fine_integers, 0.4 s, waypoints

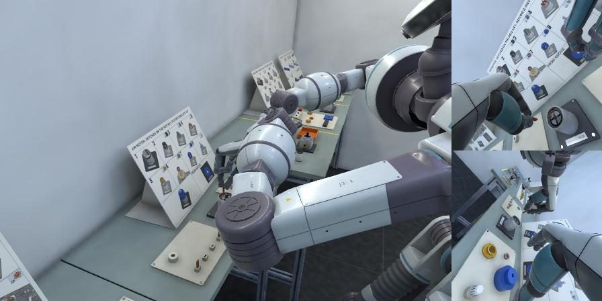R 508 -379 118, 42 -7 -90, 51 85 17, 119, tips 21 -14 152, 30 130 154, 6 130 154. L 576 -142 135, 23 35 -91, -96 22 -17, 0, tips 21 -48 153, 25 -67 155, 9 -56 79. Camera 529 755 684, 5 -90 -44, -100 -6 2
50775,-37891,11807,7666,25884,754,11900,2137,-1364,15190,2991,12968,15357,578,13034,15448,57645,-14159,13525,-17340,20980,1679,0,2138,-4836,15297,2469,-6683,15513,894,-5590,7905

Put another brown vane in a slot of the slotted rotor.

50787,-37822,11872,7656,25878,774,11900,2125,-1353,15192,2996,12954,15362,572,13023,15453,57282,-15873,11573,-17393,21038,1587,0,2222,-5551,15084,2549,-5974,15275,896,-5600,7908
